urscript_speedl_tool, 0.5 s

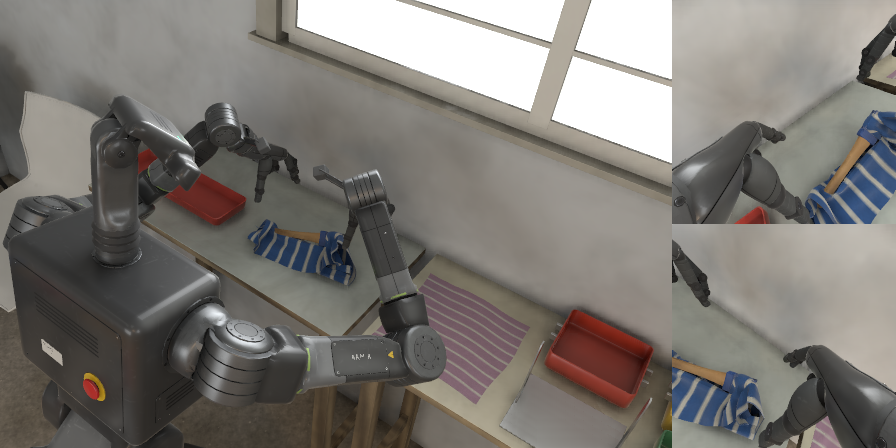R 108 848 1008, -14 99 10, 47 -2 88, 96, tips 15 -12 123, 24 106 124, 6 106 125, -9 39 68, -21 38 61. L -79 850 1145, 15 98 -10, -69 3 -72, 96, tips 15 12 123, 23 -101 126, 6 -107 125, -10 -40 66, -21 -39 60. Base. Camera 1757, 4 64 77, 100 -7 0

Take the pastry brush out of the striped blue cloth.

speedl(in_tool([0.036, 0.010, 0.005, 0.18, -0.12, -0.02]), a=5) # right
rq_move(88) # right
set_thumb([0.000, 0.047, 0.003]) # right
set_index([0.000, -0.042, 0.003]) # right
set_middle([0.000, -0.035, 0.000]) # right
set_ring([0.000, 0.001, -0.002]) # right
set_little([-0.001, 0.002, -0.001]) # right
speedl(in_tool([0.016, 0.018, 0.013, 0.03, 0.10, -0.15]), a=5) # left
rq_move(63) # left
set_thumb([0.000, -0.033, 0.004]) # left
set_index([-0.001, 0.033, 0.003]) # left
set_middle([-0.001, 0.036, 0.001]) # left
set_ring([0.000, 0.000, 0.000]) # left
set_little([0.000, 0.000, 0.000]) # left
set_base([0.000, 0.000, 0.000])
